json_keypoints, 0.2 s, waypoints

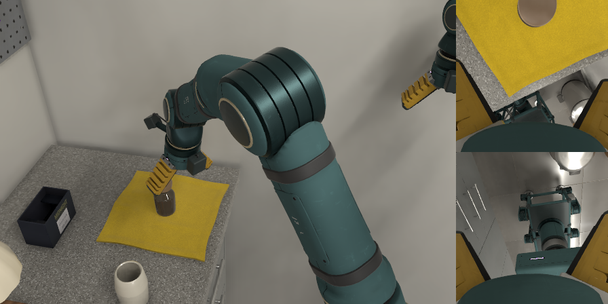R 546 58 283, 0 0 -100, 0 -100 0, 87. L 394 558 148, 12 17 -98, 79 -61 0, 87. Camera -295 315 782, 77 16 -62, 20 -98 0
{"right": {"points": [545.5, 58.4, 403.3, 545.6, 111.9, 283.3, 545.6, 4.9, 283.3]}, "left": {"points": [379.1, 537.6, 265.3, 436.6, 525.3, 147.8, 351.6, 590.2, 148.0]}}

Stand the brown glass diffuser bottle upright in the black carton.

{"right": {"points": [545.3, 57.9, 403.5, 545.3, 111.4, 283.5, 545.3, 4.4, 283.5]}, "left": {"points": [381.0, 540.5, 256.9, 439.6, 530.9, 139.7, 352.9, 593.6, 140.1]}}
